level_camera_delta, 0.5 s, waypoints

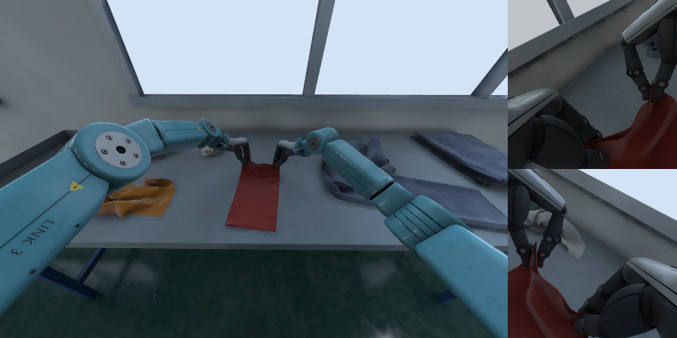R 91 413 524, -31 95 6, -27 -14 95, 0, tips 17 40 125, 21 52 126, 4 47 126. L -28 412 538, 32 95 -2, -47 14 -87, 0, tips 15 -37 125, 22 -50 126, 3 -49 125. Base. Head 0 40. Camera 467, 0 64 77, 100 0 0

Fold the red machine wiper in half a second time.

R495476477506500503501t502533485i498478490m501490494 L489478477506504497501t504468485i496522489m502510494 B500500500
